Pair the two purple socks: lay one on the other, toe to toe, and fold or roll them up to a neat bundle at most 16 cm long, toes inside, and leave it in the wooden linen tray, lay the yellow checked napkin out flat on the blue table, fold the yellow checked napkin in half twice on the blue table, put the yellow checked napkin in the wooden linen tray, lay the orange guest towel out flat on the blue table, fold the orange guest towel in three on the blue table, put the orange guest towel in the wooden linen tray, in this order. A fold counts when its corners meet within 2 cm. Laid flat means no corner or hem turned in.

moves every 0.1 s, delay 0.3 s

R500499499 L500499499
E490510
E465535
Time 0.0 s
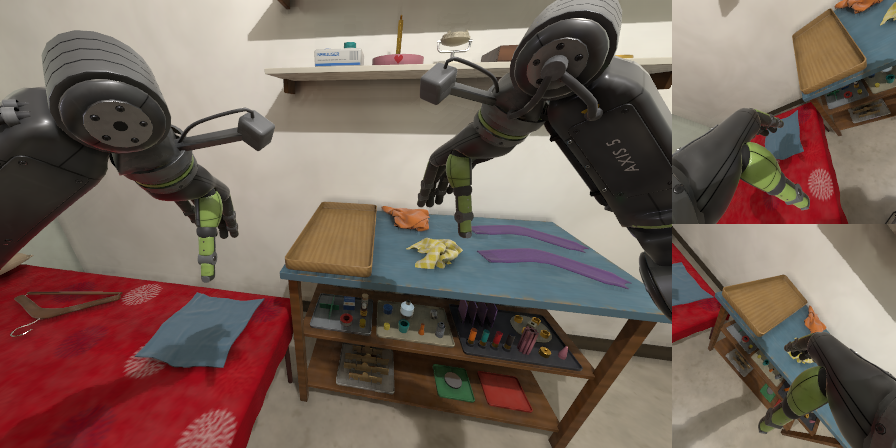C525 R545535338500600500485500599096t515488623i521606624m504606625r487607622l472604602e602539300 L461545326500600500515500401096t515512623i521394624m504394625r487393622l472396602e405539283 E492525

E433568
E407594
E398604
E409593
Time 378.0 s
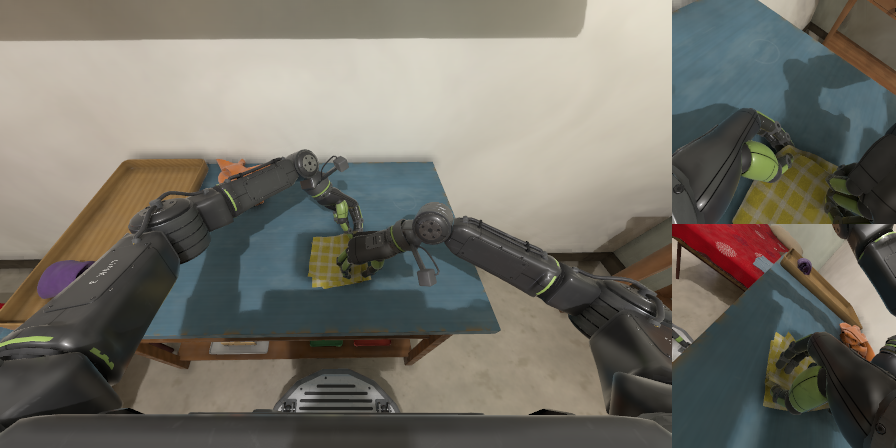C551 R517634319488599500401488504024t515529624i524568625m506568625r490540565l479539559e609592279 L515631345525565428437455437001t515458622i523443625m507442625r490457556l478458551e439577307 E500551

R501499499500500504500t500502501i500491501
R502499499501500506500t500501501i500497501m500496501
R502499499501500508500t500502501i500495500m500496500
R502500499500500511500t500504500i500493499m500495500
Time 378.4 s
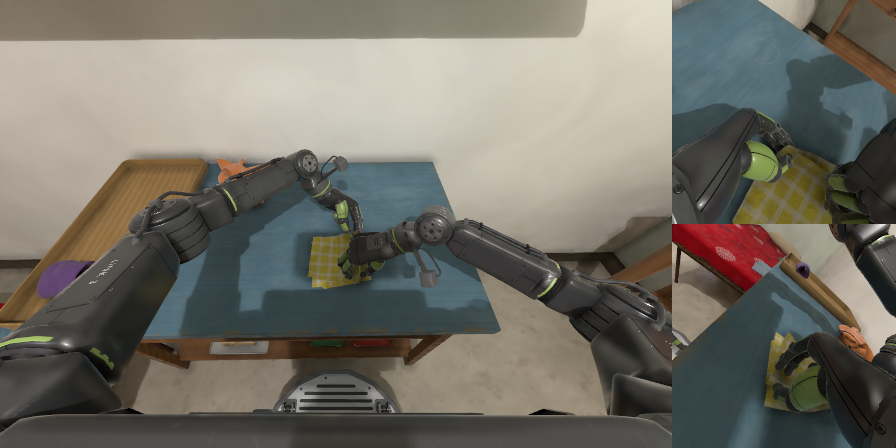C551 R517634319483599500402483504016t515532624i524563625m506564625r490540565l478539559e610592277 L515631345525565428437455437001t515458622i523443625m507442625r490457556l478458551e439577307 E500551

R503500499500500513500t500504500i500494500m500495500
R502499499501500510500t500505500i500495500m500495500
Rt500505500i500495500m500495500
Rt500505500i500494500m500495500
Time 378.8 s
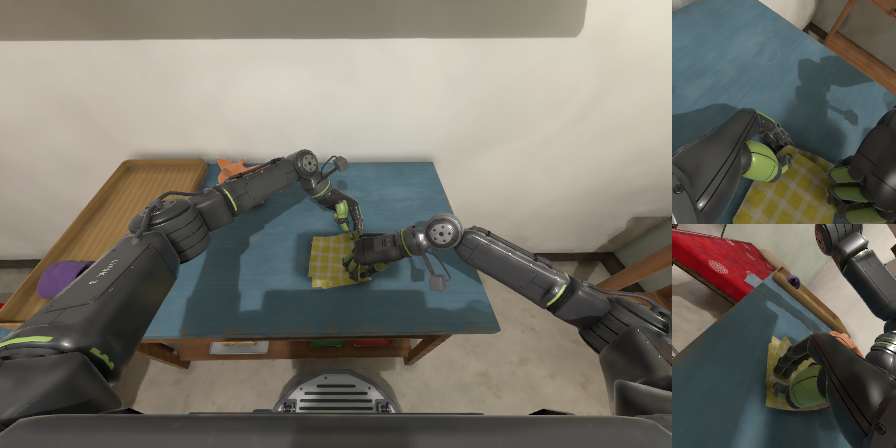C551 R518634319466594501406466503005t515536624i524555626m506557625r490540566l478539560e612595271 L515631345525565428437455437001t515458622i523443625m507442625r490457556l478458551e439577307 E500551

Rt500505500i500494499m500495500
Rt500506500m500495500
Rt500507499m500494499
Rt500509497i498495498m500496498
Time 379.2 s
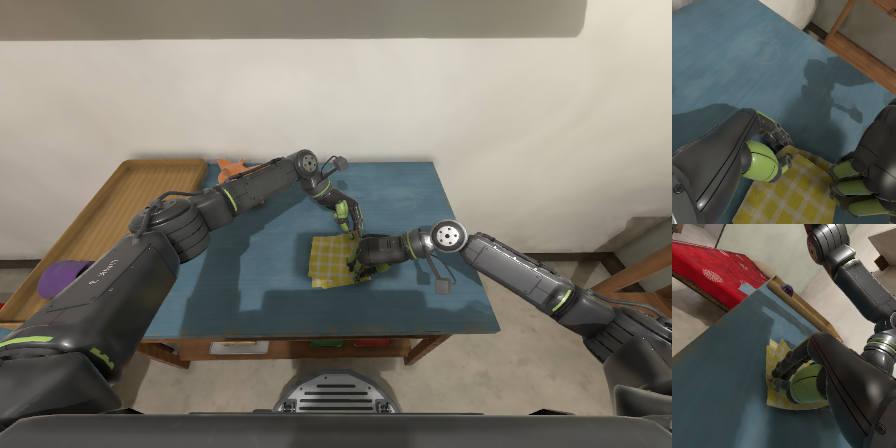C551 R518634319464593501407464503000t515538625i524551626m506553626r490540566l478539560e613595270 L515631345525565428437455437001t515458622i523443625m507442625r490457556l478458551e439577307 E500551

Rt501517494i497491497m499492496r500501498l501500498
Rt502525490i496488495m499489493r500500497
Rt503525490l501501497
Ri495489495r500500497
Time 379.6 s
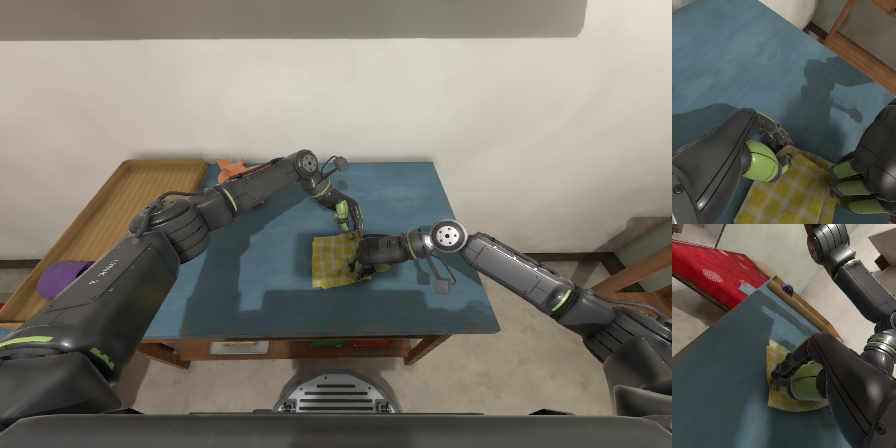C551 R518634319464593501407464503000t515539626i525550626m506552626r490540565l479539559e613595270 L515631345525565428437455437001t515458622i523443625m507442625r490457556l478458551e439577307 E500551

Rr500500497l501500498
Rl500500498
Rr500500497l500500498
hold
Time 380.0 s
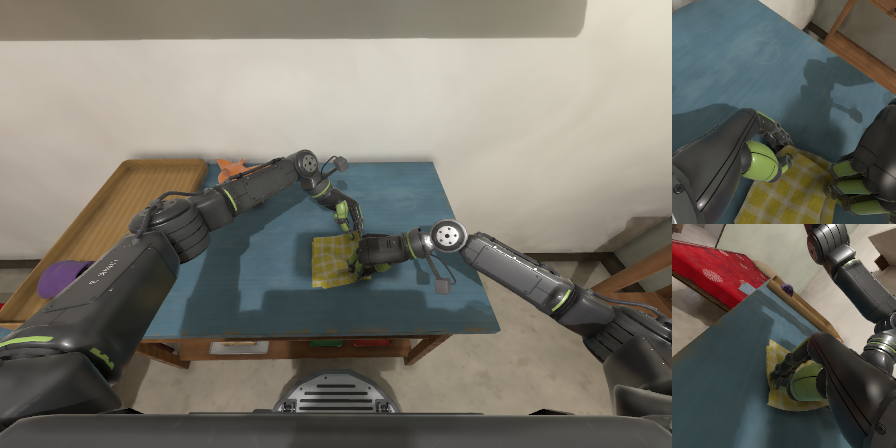C551 R518634319464593501407464503000t515540625i524549625m508552626r490540561l479540555e613595270 L515631345525565428437455437001t515458622i523443625m507442625r490457556l478458551e439577307 E500551

R499498499500500497500t502519493i498492497m498492496r500500499
R499495499500500494500t501508497i499499499m498497498r500500502l500500502
R499493498499500493500t500496499i500509501m499506499r500500506
R499492498499500493500t500500499i499506500m499502499l500499505
R498489499500500494500t501491499i500516500m499512500r500500504
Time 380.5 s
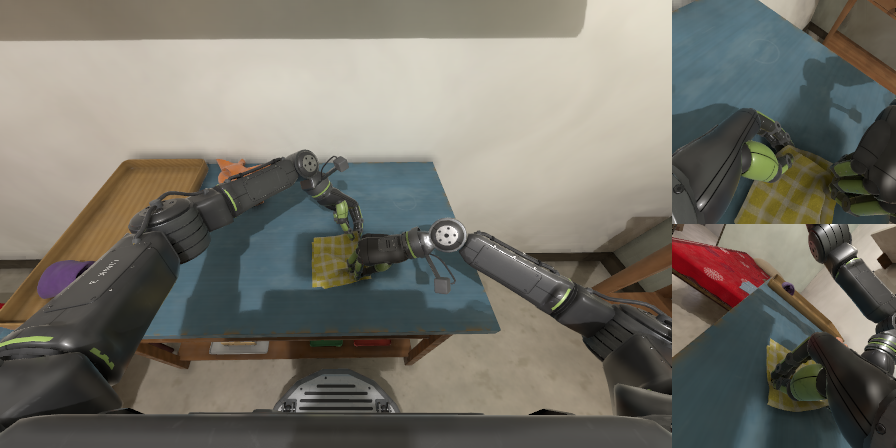C551 R518633319469595501405469503000t514539625i524549625m507552626r490540561l479540555e613594272 L515631345525565428437455437001t515458622i523443625m507442625r490457556l478458551e439577307 E500551

R498488498500500494500t501497500i501509500m500503500
R498486497500500494500t500490500i500511500m500509500
R497485497500500495500t500496500i500503500m500503500
R497487497500500495500t500491500i500507499m500509500
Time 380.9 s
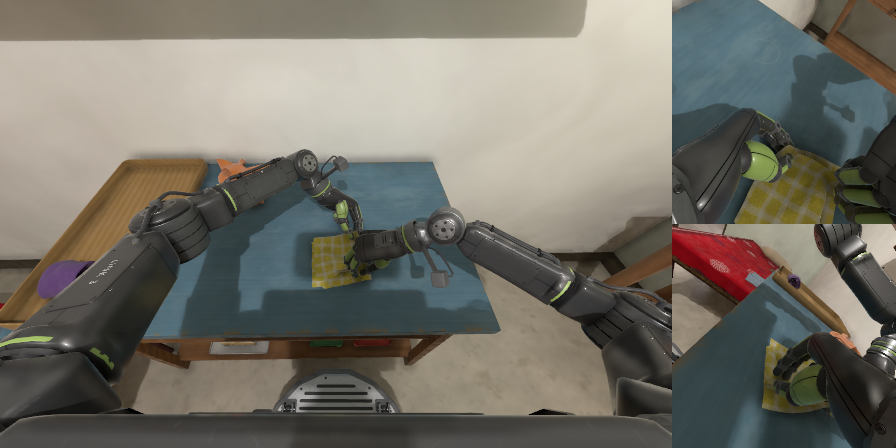C551 R518629318477597500403477503012t515534624i524561626m506561625r490540566l479539559e612591275 L515631345525565428437455437001t515458622i523443625m507442625r490457556l478458551e439577307 E500551

R498489497500500495500m500506500
R499493498500500496500i500504500
hold
hold
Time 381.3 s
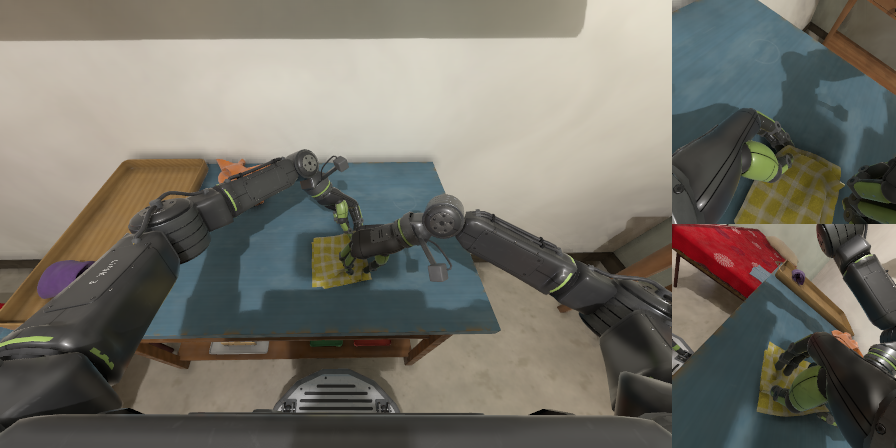C551 R517624317485599501401485503027t515526624i524568625m506568625r490540566l479539559e611589279 L515631345525565428437455437001t515458622i523443625m507442625r490457556l478458551e439577307 E500551

hold
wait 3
R500501504
R500504509500500499500t500499500i500501500
R501506512500500498500
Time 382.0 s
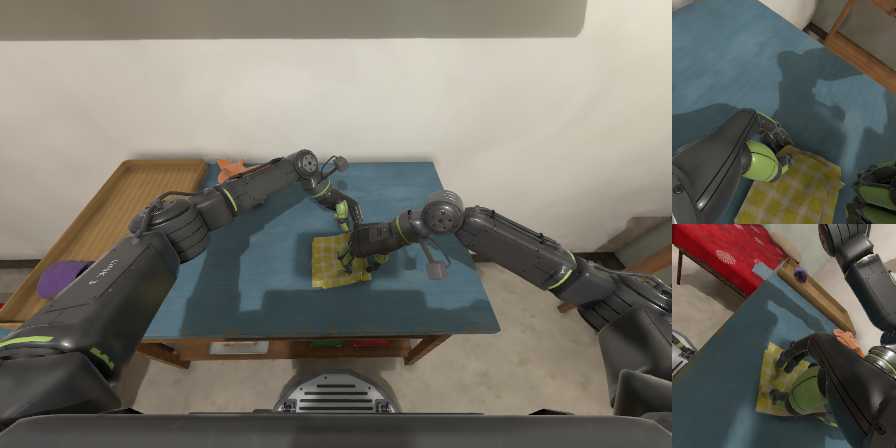C551 R518624317486599500401486504030t515524624i524569626m506569625r490540566l479539559e611588280 L515631345525565428437455437001t515458622i523443625m507442625r490457556l478458551e439577307 E500551

R501508513500500498500m500501500
R501509512e495499506
R501509509500500499500
R501508505
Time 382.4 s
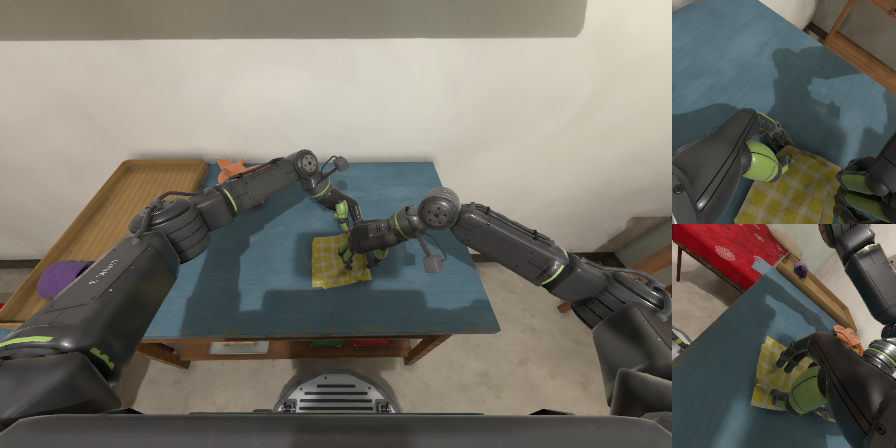C551 R518627323488599500401488504031t515524624i524570626m506570625r490540566l479539559e609589282 L515631345525565428437455437001t515458622i523443625m507442625r490457556l478458551e439577307 E500551

R501508502i500499500m500499500
R500508501
R500508501t500502500
R500507501t500501500
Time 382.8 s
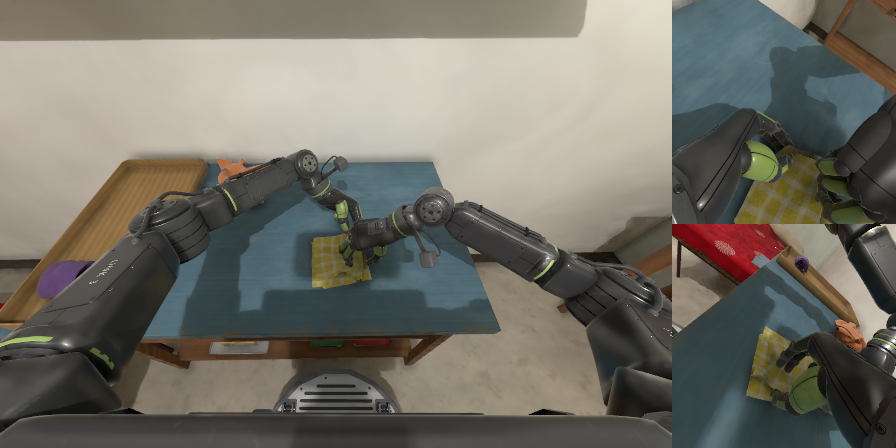C551 R519631325489599500401489504031t515524624i524570626m506570625r490540566l479539559e608589282 L515631345525565428437455437001t515458622i523443625m507442625r490457556l478458551e439577307 E500551

R500505500i500499500
R498502499t501505499i499496499m500497499
R496500499t500504500i500495500m500495500
R496499500t500504500i500495500
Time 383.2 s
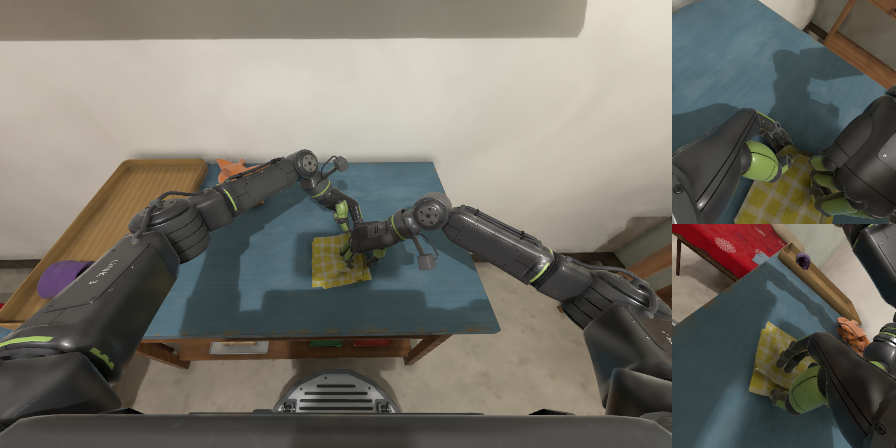C551 R519634326489599500401489504029t515525624i524569626m506569625r490540566l479539559e607590282 L515631345525565428437455437001t515458622i523443625m507442625r490457556l478458551e439577307 E500551

R496499500t500503500i500496500m500496500
R496499499t500503500i500496500m500495500
R496498499500500501500t500503500i500495500
R496498499t500503500i500495500m500496500
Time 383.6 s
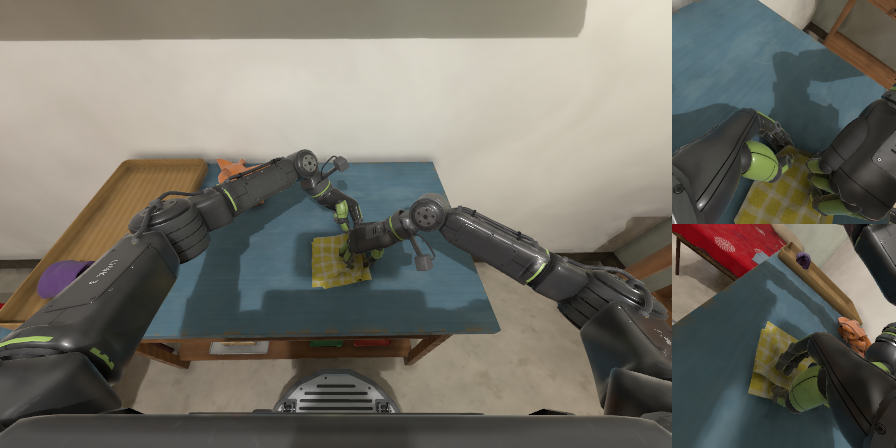C551 R518635326489599500401489504018t515530624i524563625m506564625r490540566l479539559e606591283 L515631345525565428437455437001t515458622i523443625m507442625r490457556l478458551e439577307 E500551

R496499499500500501500t500504500i500495500m500495500
R496499499501500502500i500495500m500495500
R496499500501500502500t500504500i500495500m500495500
Rt500504500i500495500m500495500
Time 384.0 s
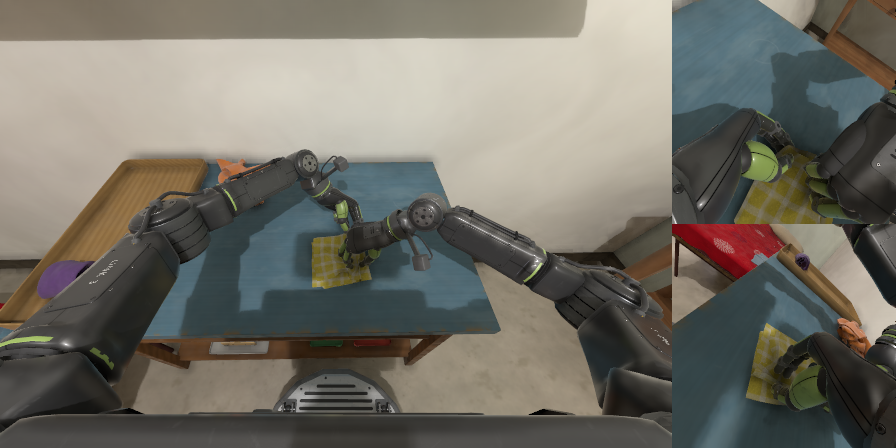C551 R516634326488599500401488504008t515534624i524557625m506558625r490540566l479539559e605591283 L515631345525565428437455437001t515458622i523443625m507442625r490457556l478458551e439577307 E500551

Rt500504500i500494500m500495500
Rt500504500i500494499m500495500
Rt500505500i500495499m500495500
Rt500507500m500494500
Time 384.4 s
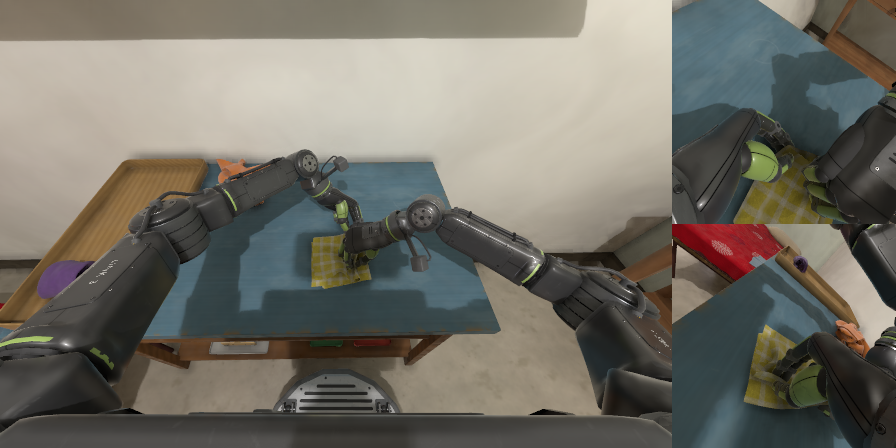C551 R515634326486599501401486503000t515537624i524552626m506553625r490540566l479539559e605592283 L515631345525565428437455437001t515458622i523443625m507442625r490457556l478458551e439577307 E500551

Rt500508498i498496499m499496498
Rt501517494i497491497m499491495r500501498l500501498
Rt502525490i496488495m498487492r500500497l501500497
Rt502526490i496487495m498486493l501501497
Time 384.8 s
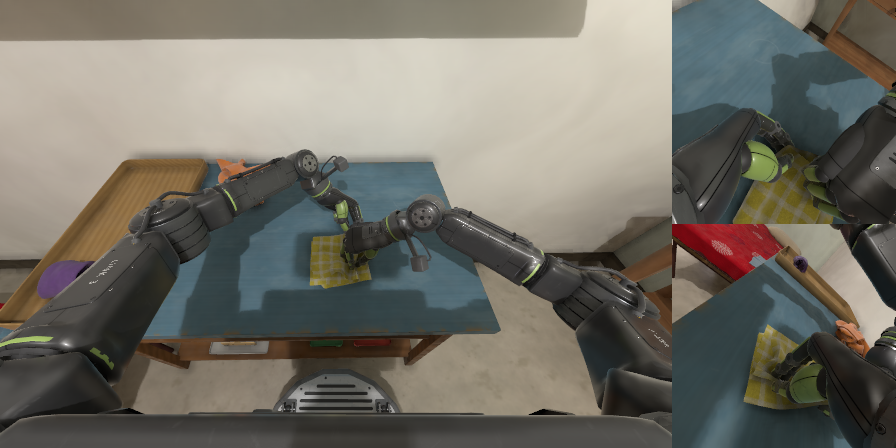C551 R515634326486599501401486503000t516537626i525550626m507552627r490540566l479539559e605592283 L515631345525565428437455437001t515458622i523443625m507442625r490457556l478458551e439577307 E500551

Rr500500497l501501498
Rr500500497l500500498
Rl500500498
Rr500500497l500500498
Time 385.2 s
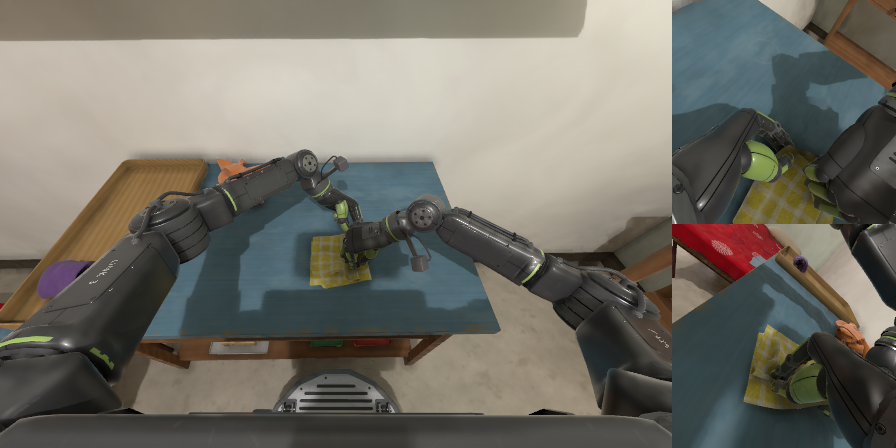C551 R515634327486599501401486503000t516536626i526548625m509551627r490540562l479540556e605592283 L515631345525565428437455437001t515458622i523443625m507442625r490457556l478458551e439577307 E500551

Rl500501498
R500498498500500501500r500501497l500501498
R501497499500500502500l500501498
R502495499500500503500
R502495499500500504500r499501499l500501499
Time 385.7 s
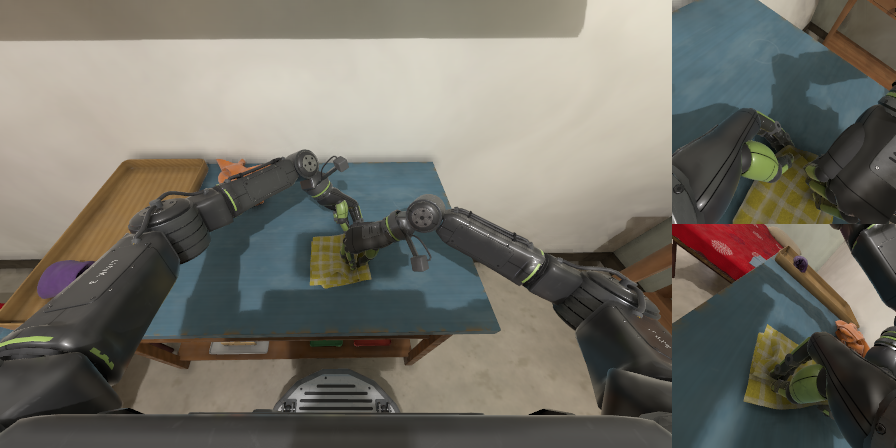C551 R515634326486599501401486504000t517536626i527548625m509551627r490540558l479541553e605592282 L515631345525565428437455437001t515458622i523443625m507442625r490457556l478458551e439577307 E500551

R502495499500500505500
R504496499500500504500r499501499
R505496500500500504500r500501499
R506497500500500504500
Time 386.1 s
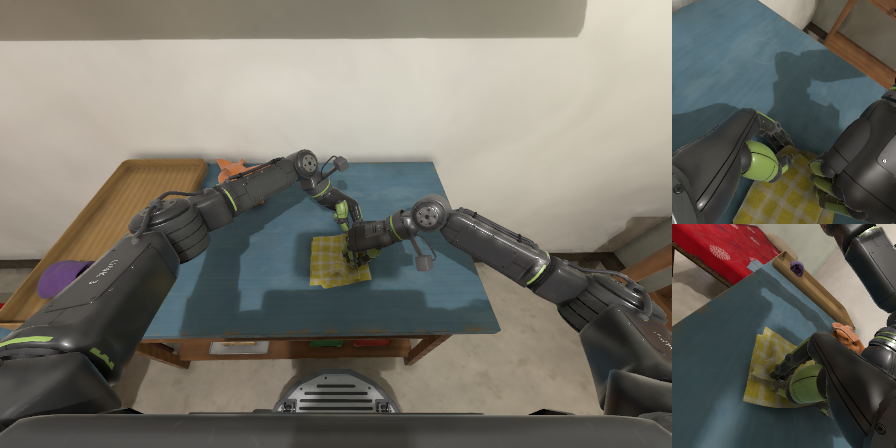C551 R516633326481598500402481503000t517536626i526548625m509551628r490541557l478542551e607592280 L515631345525565428437455437001t515458622i523443625m507442625r490457556l478458551e439577307 E500551

R506498500501500503500r500501499
R507499500501500503500
R506499500500500503500
R506499500500500503500
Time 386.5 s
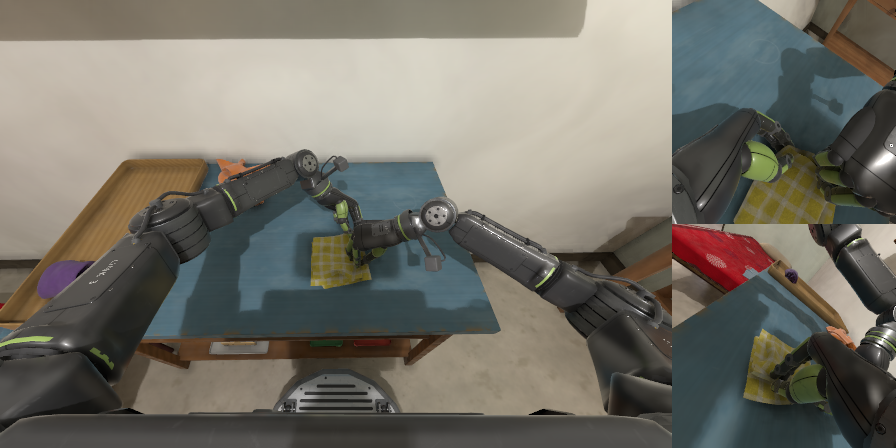C551 R518632327475597501403475504000t517536626i526548625m509551627r490542556l478542551e609592278 L515631345525565428437455437001t515458622i523443625m507442625r490457556l478458551e439577307 E500551

R504498499500500503500
R502499499500500502500
hold
hold
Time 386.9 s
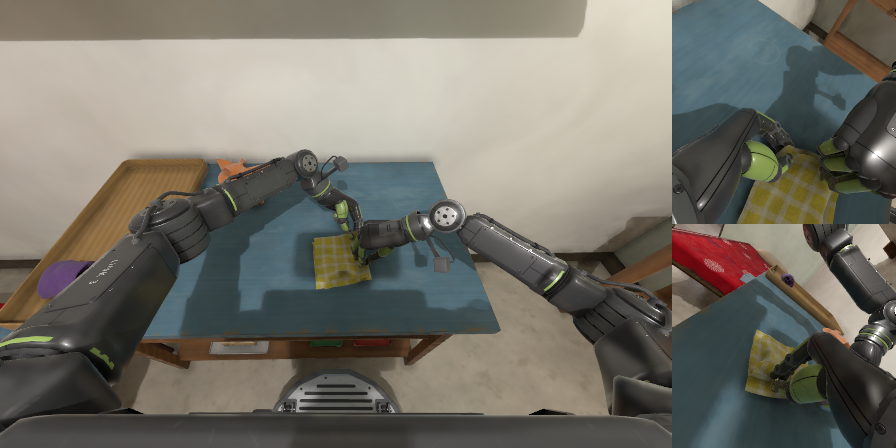C551 R521631327470596501405470503000t517536626i526548625m509551627r490543556l478542551e611593275 L515631345525565428437455437001t515458622i523443625m507442625r490457556l478458551e439577307 E500551

hold
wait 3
R499500499500500497500
R499501499500500495500
R500502499500500494500
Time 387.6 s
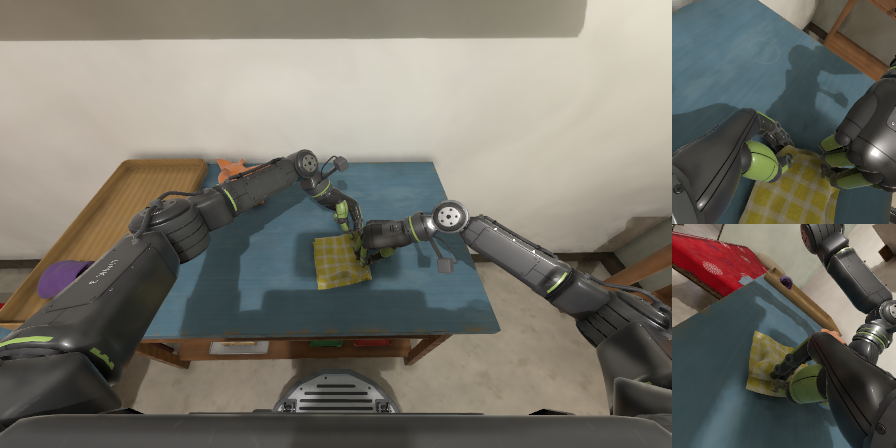C551 R521631327469595501405469503000t517536626i526548625m509551627r490543556l478542551e611593275 L515631345525565428437455437001t515458622i523443625m507442625r490457556l478458551e439577307 E500551

R500503498500500494500
R500503498500500494500
R501502498500500494500t501526490i494490496
R502500499499500492500t500520493i495495498m497491494r500499502l500499501
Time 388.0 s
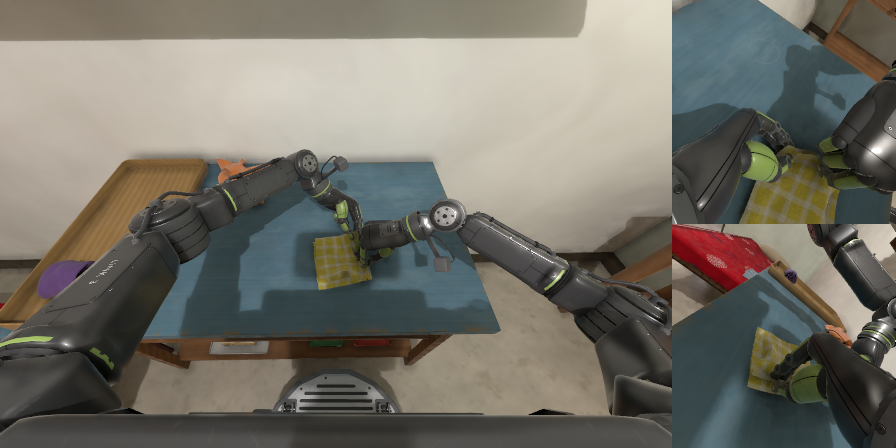C551 R522633327477597501403477503000t516536626i526548625m509551627r490543556l478542551e611592277 L515631345525565428437455437001t515458623i523443625m507442625r490457556l478458551e439577307 E500551

R502499499499500490500t499511496i497501499m498498496r500498506l501498503
R503498498500500489500t499495499i499513501m499512499l501498505
R505498498500500489500t500502499i500506500m498504499l500499504
R505499499499500489500t500492499i500516499m498512499r500500502
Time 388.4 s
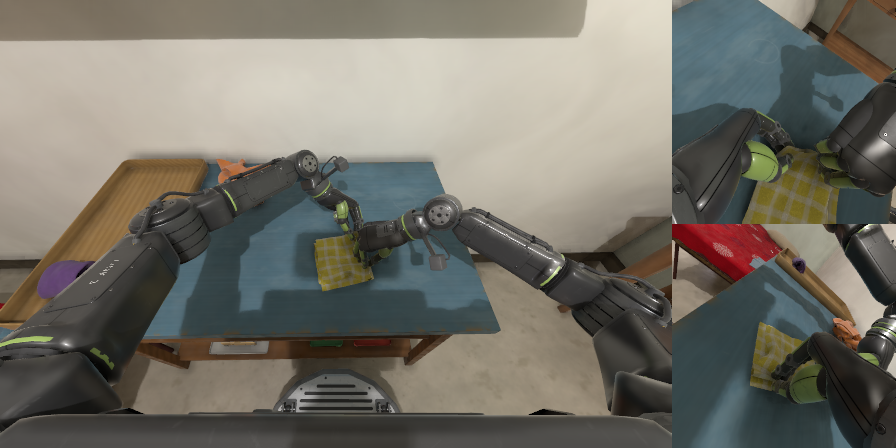C551 R523634327488599500401488503000t515536626i524549625m508552626r490541558l478541552e609590280 L515631345525565428437455437001t515458623i523443625m507442625r490457556l478458551e439577307 E500551

R504499499500500490500t500497500i500506500m499504500r500500502l500500502
R504499498500500490500t500493500i500508500m500507500r500500502
R503498497500500491500r500500502l500500502 L500499499
R501499494500500494500m500502500r500500502l500500502
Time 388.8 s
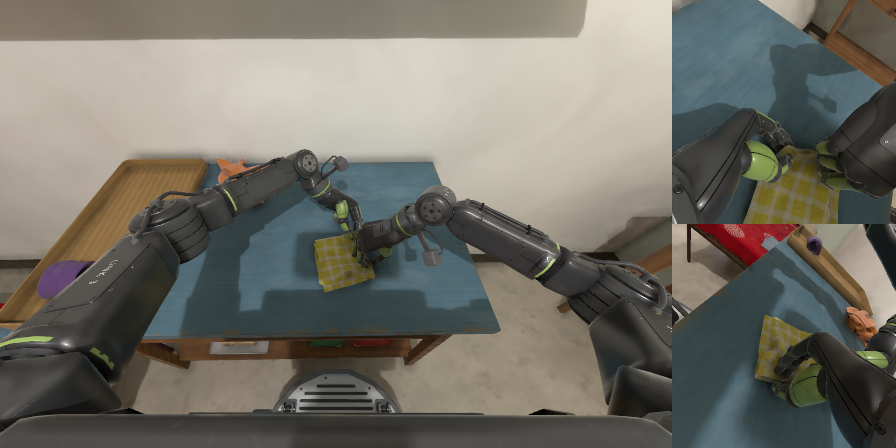C551 R527634326506600500400506504016t515532624i524563626m506563625r490541563l478540557e608587284 L515631345525565428437455437001t515458623i523443625m507442625r490457556l478458551e439577307 E500551

R499499492r500500502
R499499489
R500499488
R499499490
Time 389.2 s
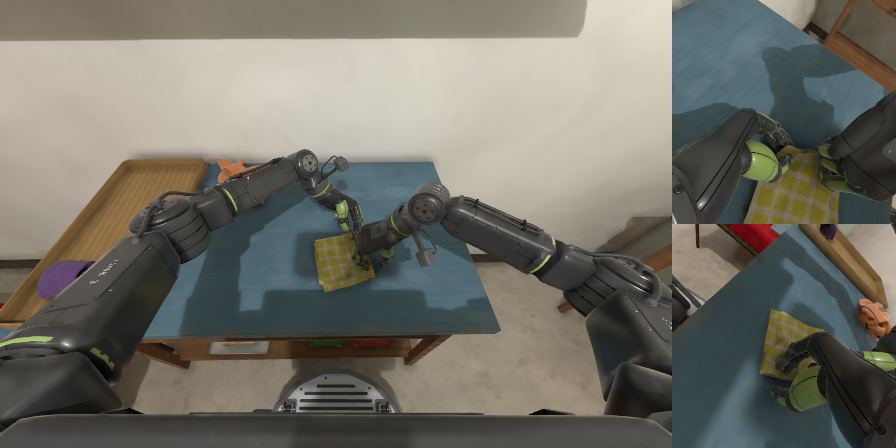C551 R527633324513599500401513503022t515529624i524566625m506565625r490541565l478540559e607586285 L515631345525565428437455437001t515458623i523443625m507442625r490457556l478458551e439577307 E500551

R498499492
R495496494
R492493496500500499500
R488491498
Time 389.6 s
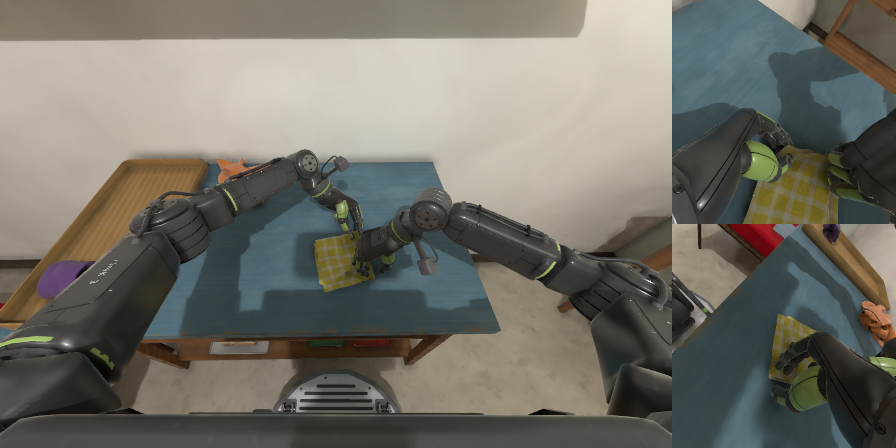C551 R527634320513599500401513504022t515529624i524566625m506565625r490541566l478540559e609586284 L515631345525565428437455437001t515458623i523443625m507442625r490457556l478458551e439577307 E500551

R486491499500500499500
R487496499e490498509
R488503499
R489506499
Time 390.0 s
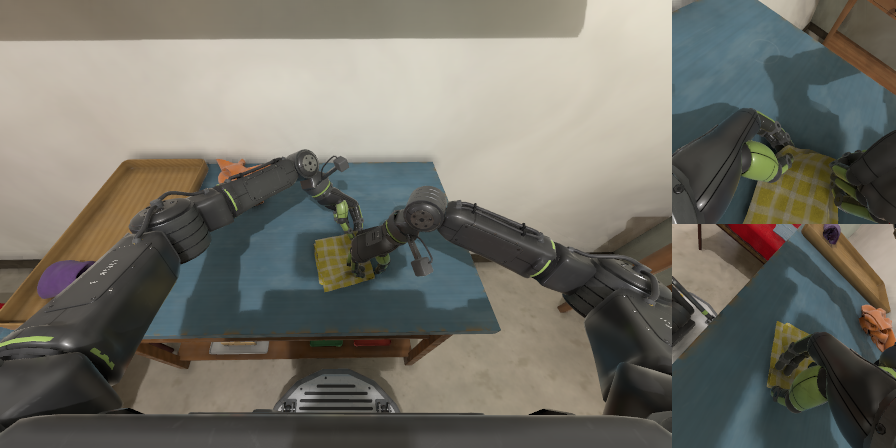C551 R523631320514599500401514504022t515529624i524566625m506565625r490541566l478540559e606586287 L515631345525565428437455437001t515458623i523443625m507442625r490457556l478458551e439577307 E500551

R488507499
R488504499
R489501498
R489499498
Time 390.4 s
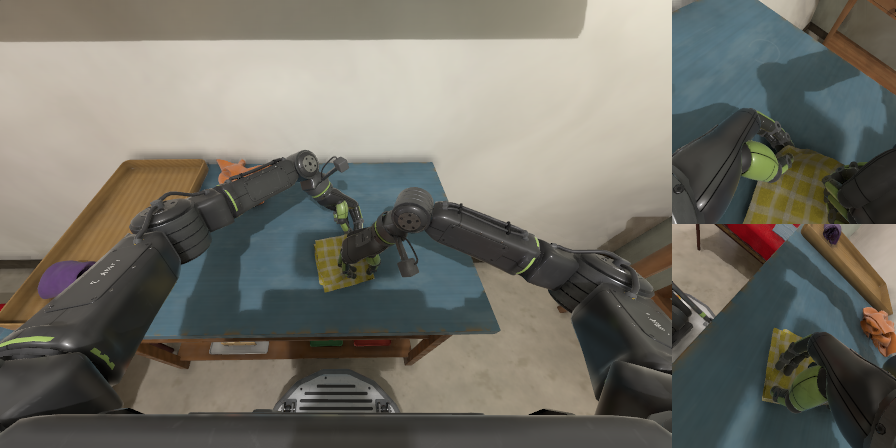C551 R517634320515599499401515504022t515529624i524566625m506565625r490541566l478540559e602588289 L515631345525565428437455437001t515458623i523443625m507442625r490457556l478458551e439577307 E500551

R489499499
R489499499
R489499498
R489499498
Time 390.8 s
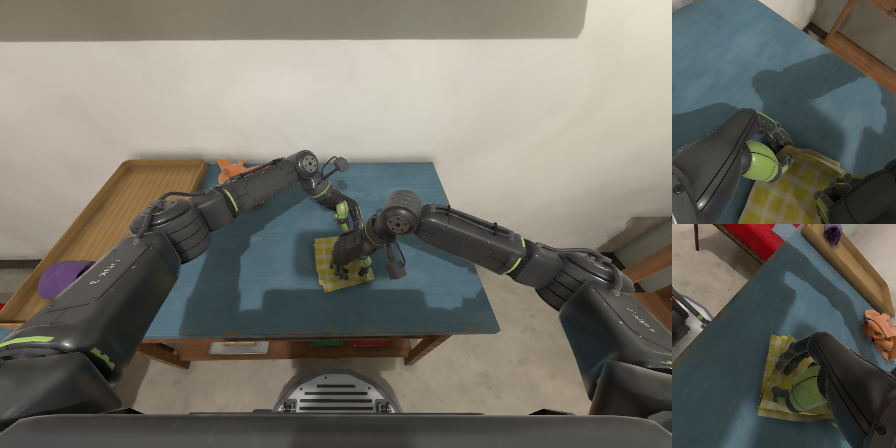C551 R513634319514599500401514504022t515529624i524566625m506565625r490541566l478540559e598589291 L515631345525565428437455437001t515458623i523443625m507442625r490457556l478458551e439577307 E500551

R489499498500500499500
R489499498
R489499498
R488499498
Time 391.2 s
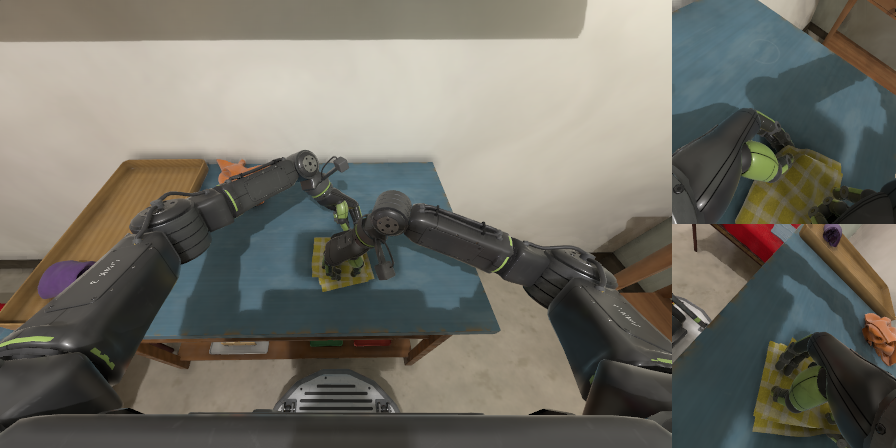C551 R509634319515599499401515504022t515529624i524566625m506565625r490541566l478540559e594590293 L515631345525565428437455437001t515458623i523443625m507442625r490457556l478458551e439577307 E500551

R488499498
R489499497500500501500
R492498497500500502500
R499496497501501505500
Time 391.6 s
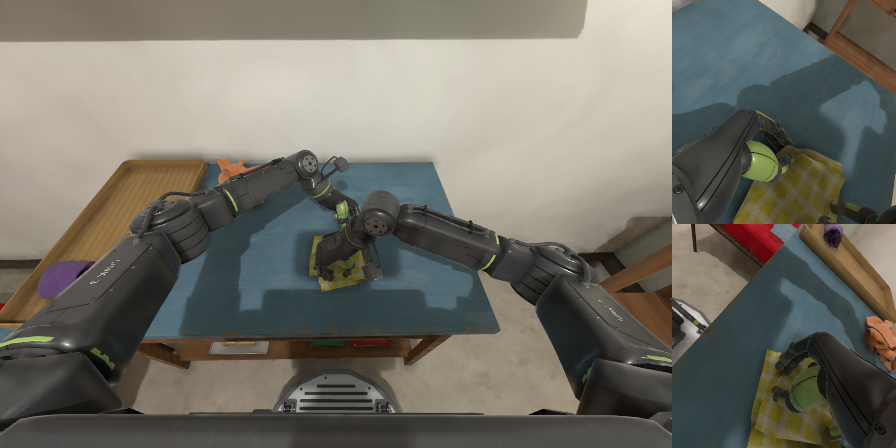C551 R503634318515599499401515504022t515529624i524566625m506565625r490541566l478540559e590590294 L515631345525565428437455437001t515458622i523443625m507442625r490457556l478458551e439577307 E500551

R506492496501501508500t500499500m500501500
R512487495501501510500
R515484495501502511500
R517482495500502511500
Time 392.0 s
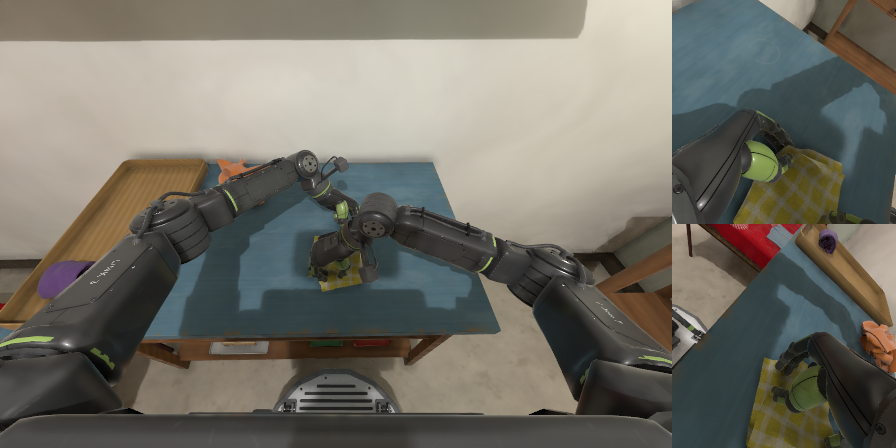C551 R503632317507600500400507505022t515528624i524566625m506566625r490541566l478540559e593591292 L515631345525565428437455437001t515458622i523443625m507442625r490457556l478458551e439577307 E500551

R517482495500501511500
R515484496501502510500
R511488497501502509500
R506493498500501506500
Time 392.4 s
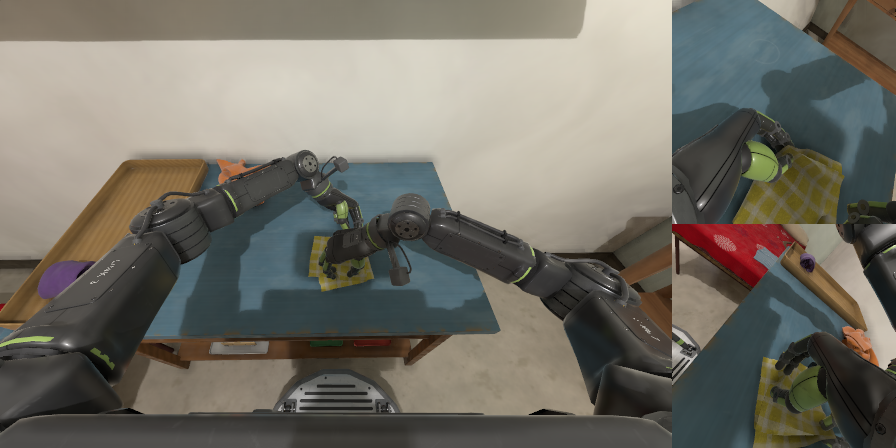C551 R509625316492600501401492507023t515528624i524566625m506566625r490541566l478540559e604590285 L515631345525565428437455437001t515458622i523443625m507442625r490457556l478458551e439577307 E500551

hold
hold
hold
R499499499
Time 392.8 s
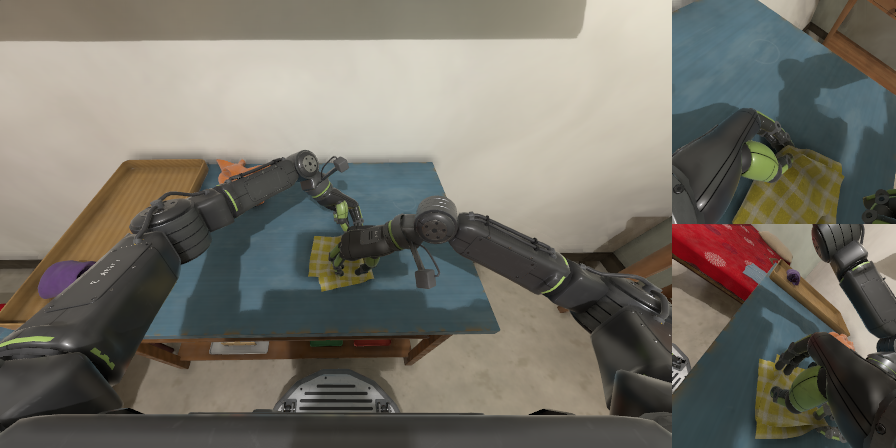C551 R512622315483598501402483509023t515528624i524566625m506566625r490541566l478540559e610590280 L515631345525565428437455437001t515458622i523443625m507442625r490457556l478458551e439577307 E500551

R498499499
R491501502500499501500
R483503505
R476505507500499502500
R471505509501498502500
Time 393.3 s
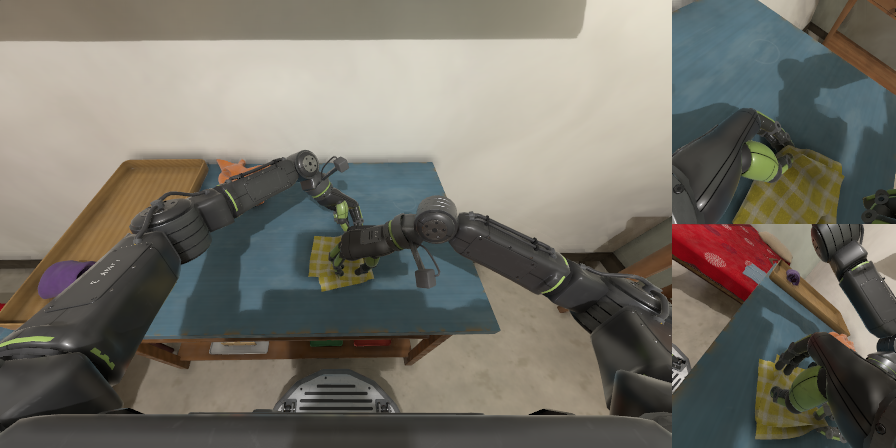C551 R511622315483598501402483509023t515528624i524566625m506566625r490541566l478540559e608590281 L515631345525565428437455437001t515458622i523443625m507442625r490457556l478458551e439577307 E500551

R469506510501498502500
R468506510
R470506509500499502500
R473506507
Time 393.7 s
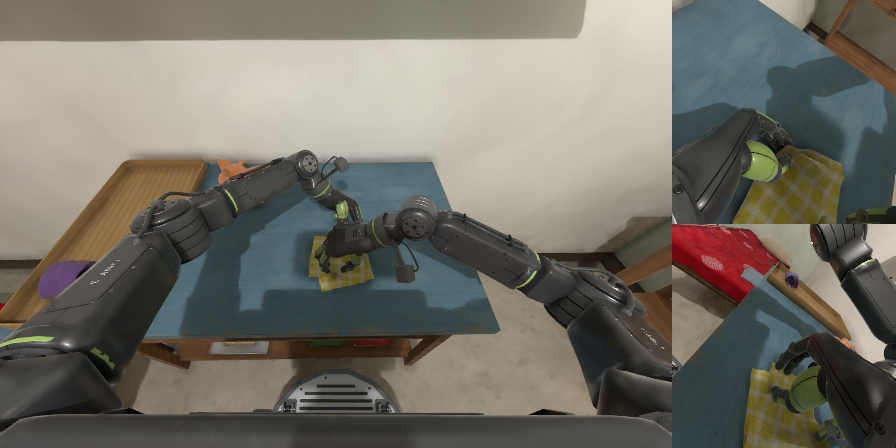C551 R501625319480598501402480506023t515528624i524566625m506566625r490541566l478540559e598594286 L515631345525565428437455437001t515458622i523443625m507442625r490457556l478458551e439577307 E500551

R480507505501499502500
R486508503501499502500
R492509501
R495509500
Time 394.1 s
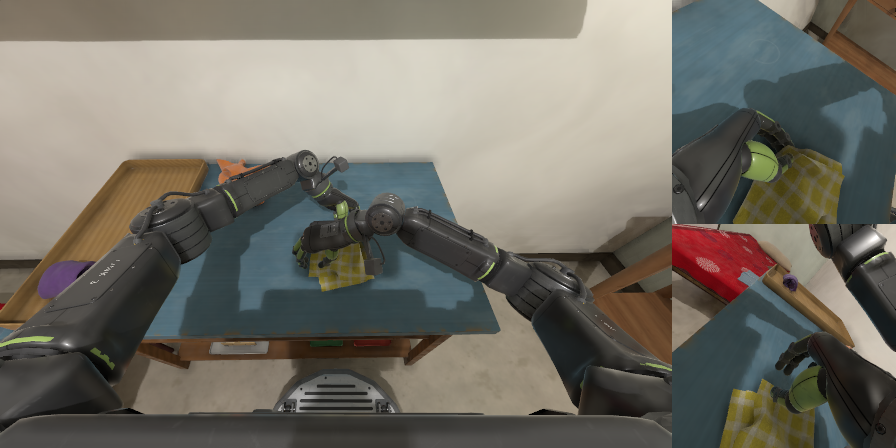C551 R488628323477597500403477504023t515528624i524566625m506566625r490541566l478540559e588597290 L515631345525565428437455437001t515458622i523443625m507442625r490457556l478458551e439577307 E500551

R497509499
R498509498
R499507499
R499505499
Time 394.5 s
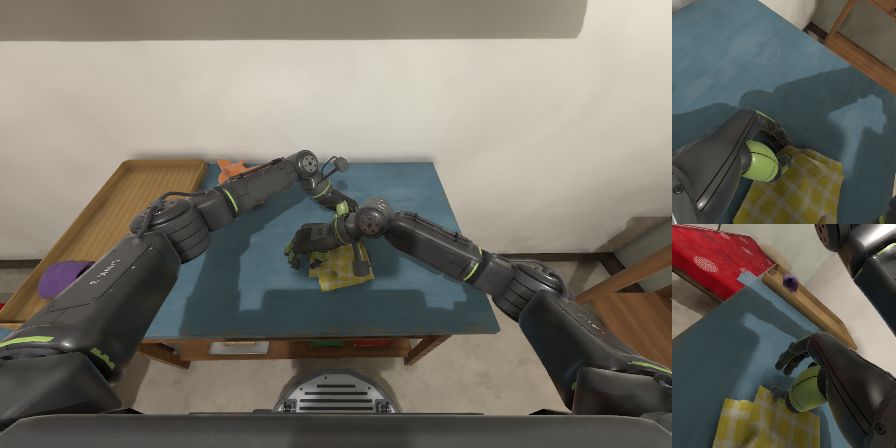C551 R485633323476597500403476504023t515528624i524566625m506566625r490541566l478540559e585599290 L515631345525565428437455437001t515458622i523443625m507442625r490457556l478458551e439577307 E500551

hold
R500500499500499500500
R500499498500498500500
R500499497500496501500t501499500
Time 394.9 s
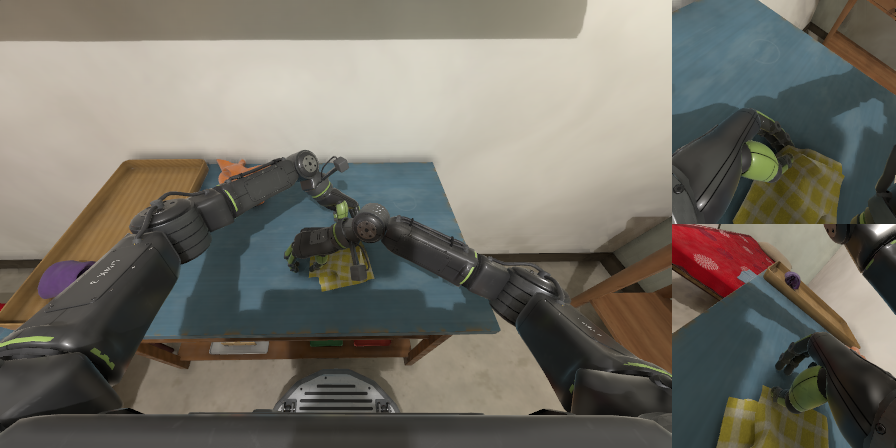C551 R484635323476597501403476504023t515528624i524566625m506566625r490541566l478540559e585600289 L515631345525565428437455437001t515458622i523443625m507442625r490457556l478458551e439577307 E500551

R501499495500495500500
R502499493500495500500
R503499491500496500500
R503499490500496500500
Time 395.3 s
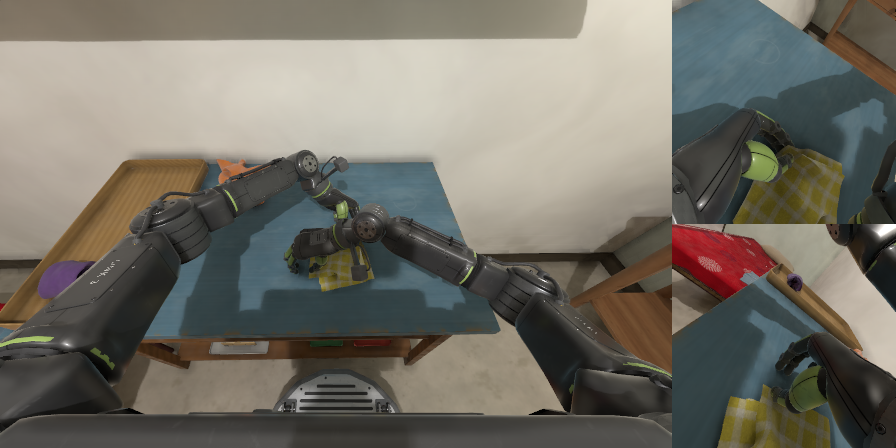C551 R485635323476597499403476500023t515528624i524566625m506566625r490541566l478540559e585600289 L515631345525565428437455437001t515458622i523443625m507442625r490457556l478458551e439577307 E500551

R503499489500495500500
R503499489500495500500
R503499490500495500500
R503499491500496500500
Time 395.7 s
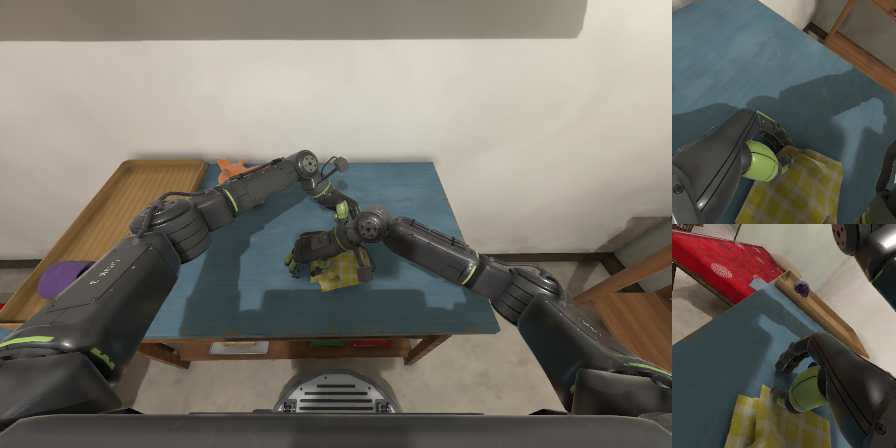C551 R486635319476597498403476493024t515527624i524566625m506566625r490541566l478540559e586600289 L515631345525565428437455437001t515458623i523443625m507442625r490457556l478458551e439577307 E500551

R502499492500496500500
R502499494500496500500
R501499497500497500500
hold
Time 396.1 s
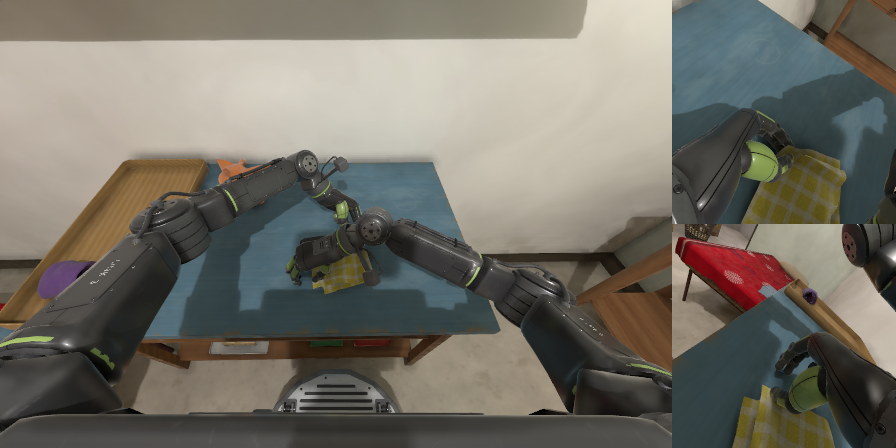C551 R487635315476597496404476486024t515527624i524566625m506566625r490541566l478540559e587600288 L515631345525565428437455437001t515458623i523443625m507442625r490457556l478458551e439577307 E500551

hold
R501499497500499500500
R502499496500498500500e502497502
R503500495500498500500
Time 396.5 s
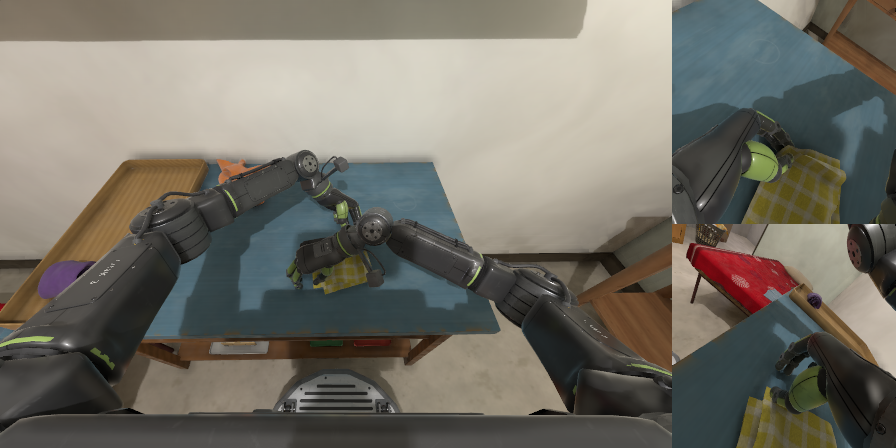C551 R488635314476597495404476483024t515527624i524566625m506566625r490541566l478540559e587600288 L515631345525565428437455437001t515458623i523443625m507442625r490457556l478458551e439577307 E500551

R503499495500498500500
R504499494500497500500
R504499494
R504499494500498500500
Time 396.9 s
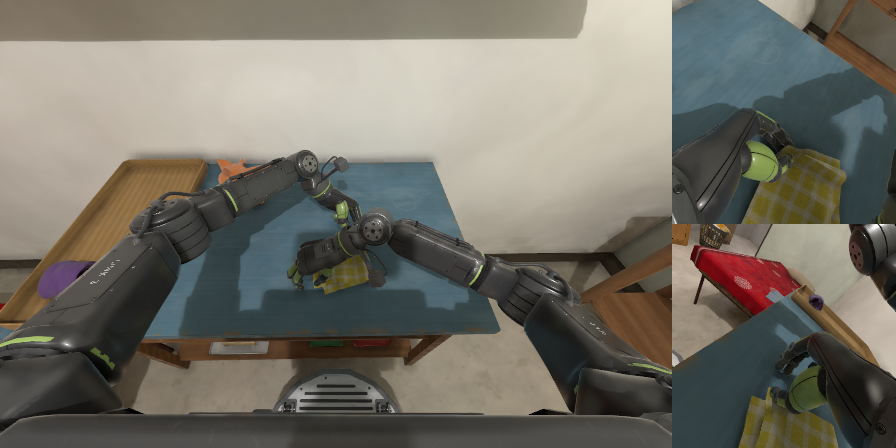C551 R489635312476597495405476480024t515527624i524566625m506566625r490541566l478540559e589599288 L515631345525565428437455437001t515458623i523443625m507442625r490457556l478458551e439577307 E500551

R504499494500498500500
R504499494500497500500
R503499495
R502499496500498500500
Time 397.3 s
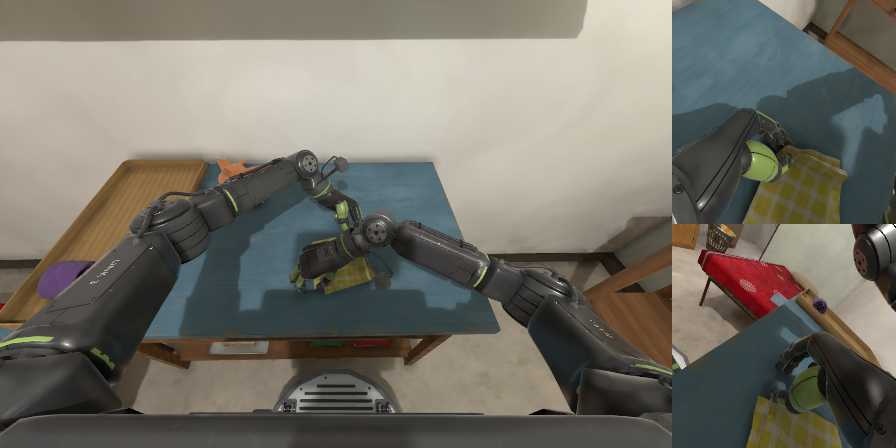C551 R490635311476597494406476477024t515527624i524566625m506566625r490541566l478540559e590599288 L515631345525565428437455437001t515458623i523443625m507442625r490457556l478458551e439577307 E500551

R502500496500498500500
hold
R500499498500499500500
R500499499
